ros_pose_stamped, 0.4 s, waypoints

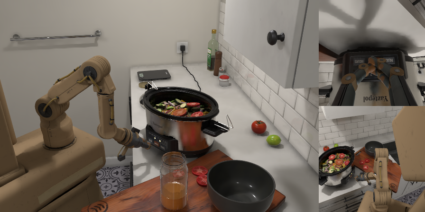R 310 -204 70, 77 -10 -64, 12 99 0, 0, tips 0 2 120, 10 1 123, -10 1 123. Camera -425 -892 724, 69 58 -43, 64 -77 -3
pose: {position: {x: 0.3100, y: -0.2039, z: 0.0702}, orientation: {x: 0.056, y: 0.902, z: -0.027, w: 0.426}}
gripper: {position: 0.0000}
thumb: {thumb_x: 0.0000, thumb_y: 0.0020, thumb_z: 0.1199}
index: {index_x: 0.0097, index_y: 0.0013, index_z: 0.1227}
middle: {middle_x: -0.0097, middle_y: 0.0010, middle_z: 0.1227}

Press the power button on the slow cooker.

pose: {position: {x: 0.2817, y: -0.2013, z: 0.1102}, orientation: {x: 0.054, y: 0.912, z: -0.025, w: 0.406}}
gripper: {position: 0.1059}
thumb: {thumb_x: 0.0000, thumb_y: -0.0640, thumb_z: 0.1221}
index: {index_x: 0.0097, index_y: 0.0631, index_z: 0.1231}
middle: {middle_x: -0.0097, middle_y: 0.0629, middle_z: 0.1231}
